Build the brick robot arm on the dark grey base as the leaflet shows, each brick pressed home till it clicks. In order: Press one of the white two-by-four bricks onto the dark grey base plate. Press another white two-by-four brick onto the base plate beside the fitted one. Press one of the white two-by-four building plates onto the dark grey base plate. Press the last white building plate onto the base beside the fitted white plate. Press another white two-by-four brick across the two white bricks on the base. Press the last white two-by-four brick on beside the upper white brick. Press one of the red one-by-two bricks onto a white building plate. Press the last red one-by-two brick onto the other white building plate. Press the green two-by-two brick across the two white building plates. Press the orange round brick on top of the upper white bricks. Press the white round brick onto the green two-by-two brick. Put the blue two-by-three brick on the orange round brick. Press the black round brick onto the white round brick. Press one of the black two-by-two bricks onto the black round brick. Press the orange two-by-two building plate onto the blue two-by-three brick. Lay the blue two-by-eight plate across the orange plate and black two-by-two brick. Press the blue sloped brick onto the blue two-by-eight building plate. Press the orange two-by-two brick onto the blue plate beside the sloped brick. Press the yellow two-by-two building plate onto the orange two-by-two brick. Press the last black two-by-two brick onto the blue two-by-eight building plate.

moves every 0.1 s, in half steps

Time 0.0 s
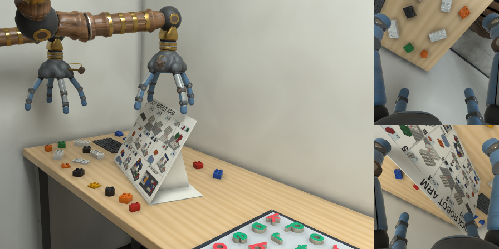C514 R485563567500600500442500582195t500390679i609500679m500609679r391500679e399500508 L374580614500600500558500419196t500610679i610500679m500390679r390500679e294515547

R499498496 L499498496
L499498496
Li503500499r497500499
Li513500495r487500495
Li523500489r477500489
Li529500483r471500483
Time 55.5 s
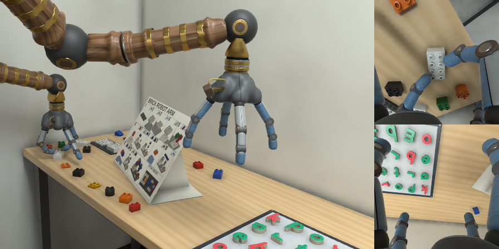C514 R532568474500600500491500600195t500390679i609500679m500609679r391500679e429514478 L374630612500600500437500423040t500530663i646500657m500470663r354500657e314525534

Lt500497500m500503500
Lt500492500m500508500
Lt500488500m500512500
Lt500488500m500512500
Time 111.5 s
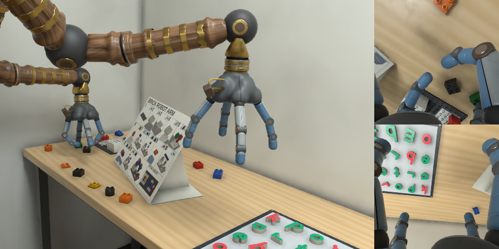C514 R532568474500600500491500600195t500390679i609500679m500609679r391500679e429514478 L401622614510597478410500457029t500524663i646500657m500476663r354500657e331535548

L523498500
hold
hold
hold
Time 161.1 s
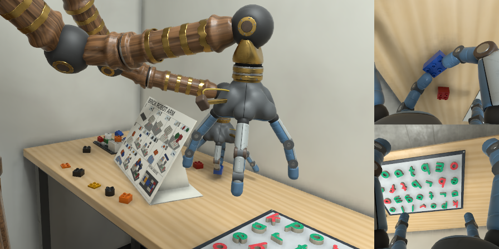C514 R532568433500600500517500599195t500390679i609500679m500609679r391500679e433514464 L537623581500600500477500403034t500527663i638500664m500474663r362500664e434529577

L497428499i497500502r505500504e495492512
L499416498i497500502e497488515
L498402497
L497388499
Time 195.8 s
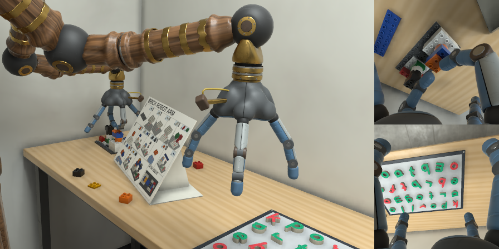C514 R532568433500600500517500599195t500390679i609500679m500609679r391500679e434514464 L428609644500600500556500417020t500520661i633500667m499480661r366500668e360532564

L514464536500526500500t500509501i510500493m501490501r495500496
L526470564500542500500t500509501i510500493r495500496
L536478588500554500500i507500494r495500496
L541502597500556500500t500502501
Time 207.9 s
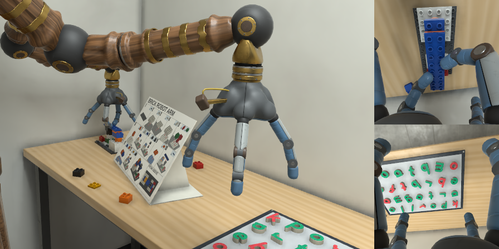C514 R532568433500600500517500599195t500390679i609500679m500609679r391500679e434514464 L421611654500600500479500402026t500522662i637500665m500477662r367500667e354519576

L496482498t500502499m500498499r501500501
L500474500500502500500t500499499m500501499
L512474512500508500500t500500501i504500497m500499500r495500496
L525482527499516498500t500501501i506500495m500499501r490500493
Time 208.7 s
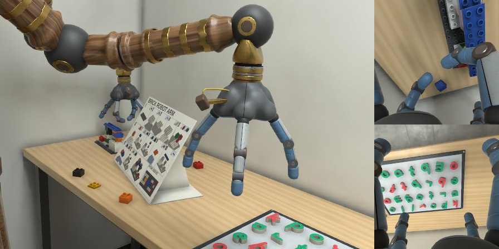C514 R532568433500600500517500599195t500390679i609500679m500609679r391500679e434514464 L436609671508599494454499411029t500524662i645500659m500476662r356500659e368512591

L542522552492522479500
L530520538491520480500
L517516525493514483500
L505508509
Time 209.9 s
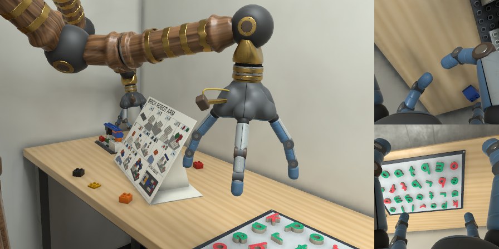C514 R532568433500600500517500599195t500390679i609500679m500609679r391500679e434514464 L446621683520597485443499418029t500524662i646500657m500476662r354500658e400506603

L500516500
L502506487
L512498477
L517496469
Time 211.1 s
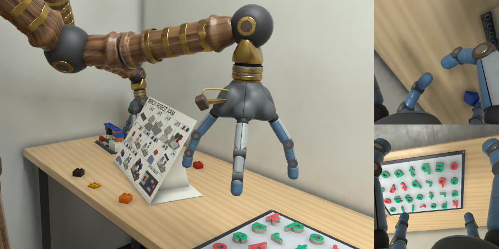C514 R532568433500600500517500599195t500390679i609500679m500609679r391500679e433514464 L459623667519597486443500418029t500524662i646500657m500476662r354500658e391514597

L525496467
L522498466
L522498466
L523496468e506516487
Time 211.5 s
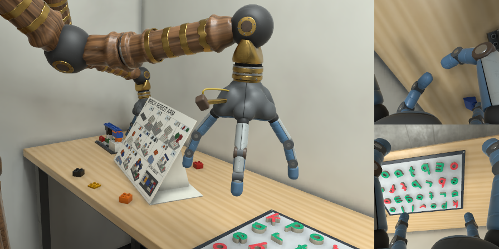C514 R532568433500600500517500599195t500390679i609500679m500609679r391500679e433514464 L465622660519597486443500418029t500524662i646500657m500476662r354500658e388516594

L523496468e507514489
L523498468
L524498470
L523498468
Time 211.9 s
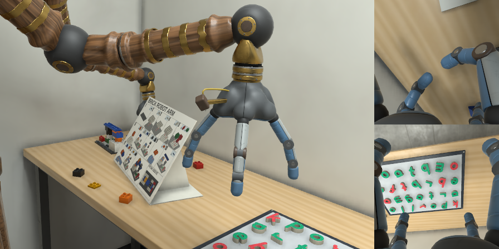C514 R532568433500600500517500599195t500390679i609500679m500609679r391500679e433514464 L471622653520597486443500418029t500524662i646500657m500476662r354500658e388519591

L523498468
L523498468
L523498468
L521496469
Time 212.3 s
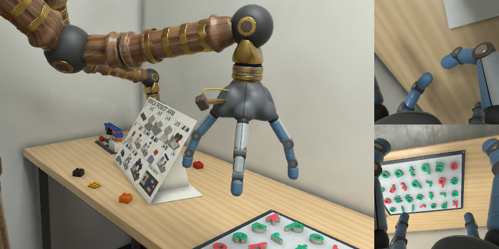C514 R532568433500600500517500599195t500390679i609500679m500609679r391500679e433514464 L476623647520597486443500418029t500524662i646500657m500476662r354500658e388521589

L519496473
L516498476
L515498477
L508498486
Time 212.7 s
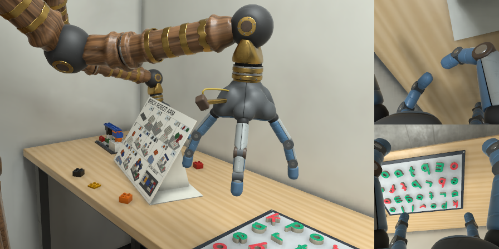C514 R532568433500600500517500599195t500390679i609500679m500609679r391500679e433514464 L480622642520597486443500418029t500524662i646500657m500476662r354500658e388523588

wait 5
L499496498
hold
L499498498
hold
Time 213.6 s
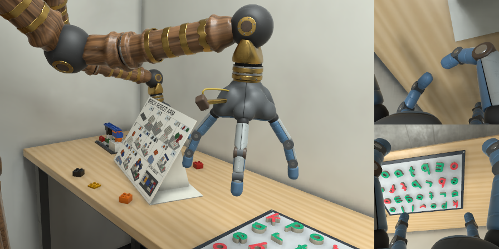C514 R532568433500600500517500599195t500390679i609500679m500609679r391500679e433514464 L480622642520597486443500418029t500524662i646500657m500476662r354500658e389523588

hold
L496486498
L498474497503500501500
L499466498509500511500
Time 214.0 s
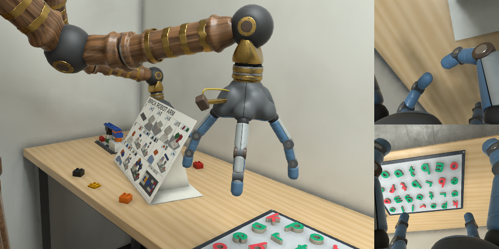C514 R532568433500600500517500599195t500390679i609500679m500609679r391500679e433514464 L480619642518598488443500418029t500524662i646500657m500476662r354500658e387522588

L501466497515500521500
L502474496517500525500
L501482497514498524500
L488482507509490516500
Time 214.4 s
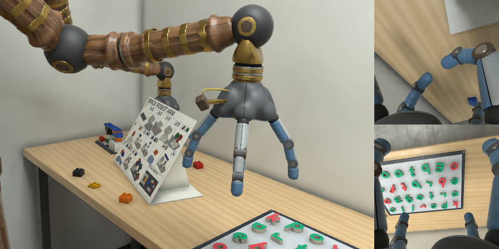C514 R532568433500600500517500599195t500390679i609500679m500609679r391500679e433514464 L480614642501600499445500417029t500524662i646500657m500476662r354500658e390518593

L475482517503480505500
L457490530500468500500
L448500538500460500500
L458508532500466500500
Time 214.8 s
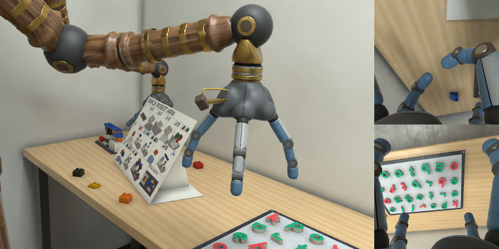C514 R531568433500600500517500599195t500390679i609500679m500609679r391500679e433514464 L471613649500600500468500405029t500524662i646500657m500476662r354500658e387518592

L474510520500478500500
L488506507501490502500
L494500501501496502500
hold
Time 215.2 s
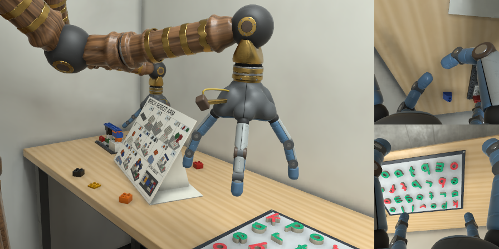C514 R532568433500600500517500599195t500390679i609500679m500609679r391500679e433514464 L469615651500600500475500403029t500524662i646500657m500476662r354500658e387519591

hold
L487486510t500502501m500498501
L473476525502500503500
L450474546503500505500t500501500
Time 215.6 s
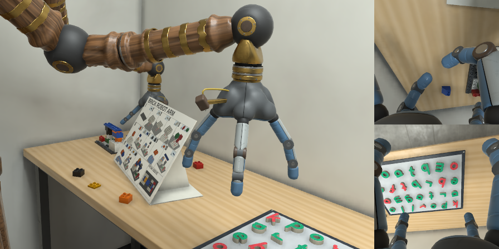C514 R532568433500600500517500599195t500390679i609500679m500609679r391500679e433514464 L465612656498600501475500403032t500526663i646500657m500474663r354500658e386517592

L433482560501500506500
L424488572501500506500
L424496572501498506500
L423504571502490508500
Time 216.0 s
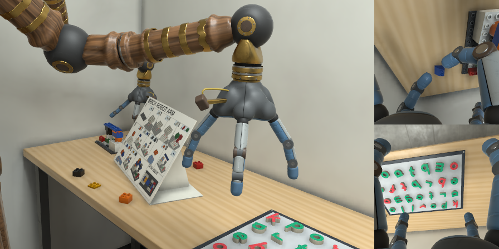C514 R532568433500600500517500599195t500390679i609500679m500609679r391500679e433514464 L448611672493600501477500403032t500526663i646500657m500474663r354500658e384511597

L429510565502480508500
L445512553503460505500
L460516538502444503500
L471518526500438504500
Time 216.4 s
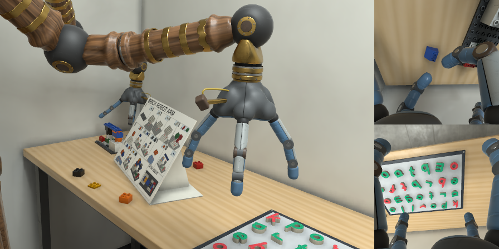C514 R532568433500600500517500599195t500390679i609500679m500609679r391500679e433514464 L437614683489599498510499401032t500526663i646500657m500474663r354500658e390508601

L478520518501442506500
L486522511502456503500
L491518505503470501500
L495508499503484501500
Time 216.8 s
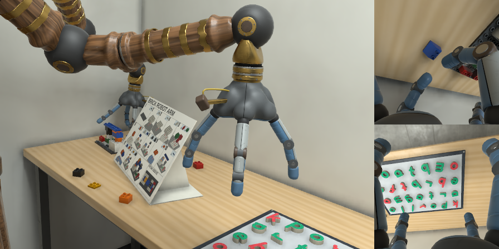C514 R532568433500600500517500599195t500390679i609500679m500609679r391500679e433514464 L435619686488599494540500408032t500526663i646500657m500474663r354500658e401507603

L496500498
hold
hold
hold
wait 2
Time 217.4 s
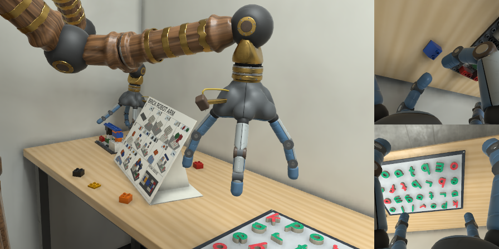C514 R532568433500600500517500599195t500390679i609500679m500609679r391500679e433514464 L435619686488599495541500409032t500526663i646500657m500474663r354500658e401507602

L499496494
hold
hold
hold
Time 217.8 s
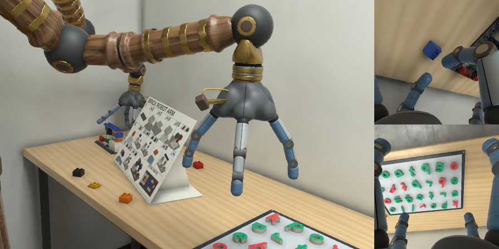C514 R532568433500600500517500599195t500390679i609500679m500609679r391500679e433514464 L435619685488599495541500409032t500526663i646500657m500474663r354500658e400507602

L499522498
L499544498
L500540496
L500528493500500500500
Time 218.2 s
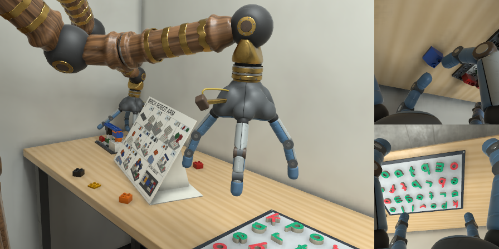C514 R532568433500600500517500599195t500390679i609500679m500609679r391500679e433514464 L435627685488599494541500409032t500526663i646500657m500474663r354500658e411507602

L498520492e598482498
Le568486497
L495494496503500501500
hold
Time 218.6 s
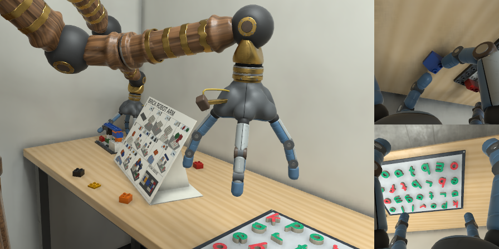C514 R532568433500600500517500599195t500390679i609500679m500609679r391500679e433515464 L435630686488599494541500409032t500526663i646500657m500474663r354500658e425504602

Lt500497500m500504500
L497494490t500491500m500509500
Lt500496500m500503499
Li497500503m500502498r501500501
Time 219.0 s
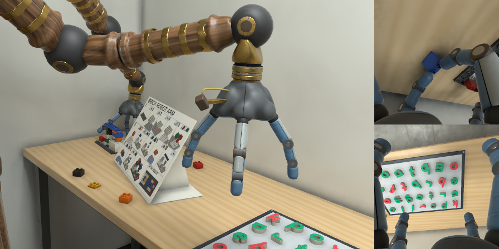C514 R532568433500600500517500599195t500390679i609500679m500609679r391500679e433515464 L435630686488599495541500409025t500521663i646500657m500477665r354500658e425504602

Li496500504r502500502
Lt500500499i495500504r503500502
hold
Lm500502499r501500501
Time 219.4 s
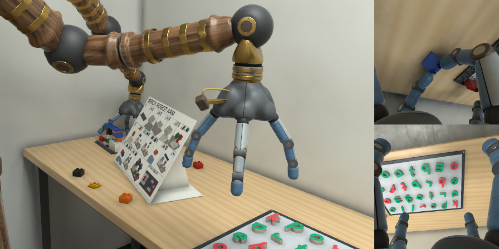C514 R532568433500600500517500599195t500390679i609500679m500609679r391500679e433515464 L435630686488599495541500409025t500522663i640500662m500477663r358500661e425504602

Li499500501r503500502
hold
hold
L498486492i497500502m500503498r502500502e472506500
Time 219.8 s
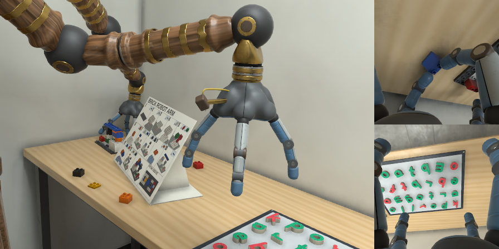C514 R532568433500600500517500599195t500390679i609500679m500609679r391500679e433515464 L435630686488599495541500409025t500522663i640500663m500477663r361500663e425505602

L496476493t500499499i496500503r503500503e432512503
L493468492i496500503m500503499r504500503e425510502
L493466492i496500503r504500503e448504503
L496454493t500496501i510500492m500503502r491500492
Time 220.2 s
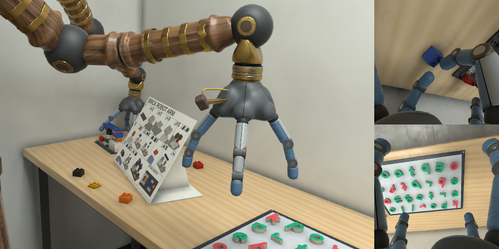C514 R531568433500600500517500599195t500390679i609500679m500609679r391500679e433514464 L435625686488599495541501409021t500521662i635500666m500481661r365500666e407507602

L496432493499498498500m500503501
L486420492499488498500t500496501m500504501
L463424485497466499500m500501500r496500497
L453440479497452499500t500498499i499500501m500503498r501500502
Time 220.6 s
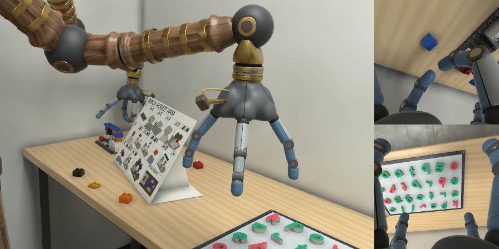C514 R532568433500600500517500599195t500390679i609500679m500609679r391500679e433514464 L432610684489599494552501414013t500517663i646500658m500484663r354500657e389506602

L469470486497470499500t500499500i500500499m500501500r499500500
Lt500498499i498500502m500503499r502500502
Lt500499499i496500503r504500503
Lt500499500i503500497m500501500r499500499
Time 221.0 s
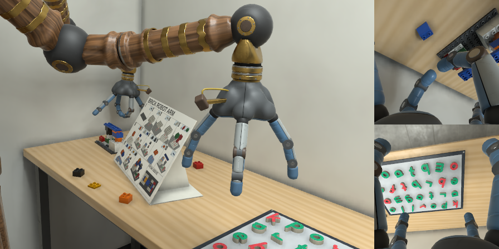C514 R532568433500600500517500599195t500390679i609500679m500609679r391500679e434514464 L428606682490599492562500422009t500515662i642500661m500486662r356500659e385506601

L496496498t500499499i501500499m500501499r501500501
Lt500501500i504500497m500500501r497500498
Lt500499500i498500502m500502499r502500502
Li496500504r503500503
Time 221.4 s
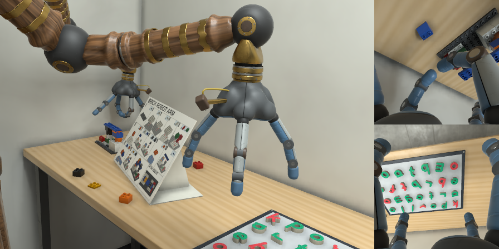C514 R532568433500600500517500599195t500390679i609500679m500609679r391500679e433514464 L428606682490599492562500422008t500515662i645500659m500487662r356500659e384506601

Lt500499500i495500504r504500503
L500498496500502500500t500504501i503500497m500495501r497500497
L507494480502514499500m500494502
L514490461502530499500
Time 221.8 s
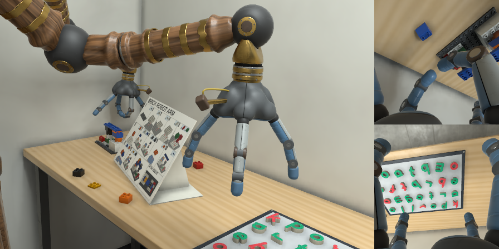C514 R532568433500600500517500599195t500390679i609500679m500609679r391500679e434514464 L429606681490599492559500419013t500517663i644500659m500485662r356500659e382507600

L528494437502546496500i502500498
L538500422501560495500
L538506422500568496500
L534508436500570496500
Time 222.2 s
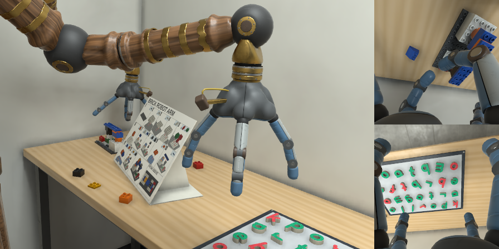C514 R531568433500600500517500599195t500390679i609500679m500609679r391500679e434514464 L436606666490600499519501402016t500518663i646500658m500482663r354500658e372512593

L530514452498568497500
L523514468498568497500
L514514485498568497500
L504514500498568497500e508506498
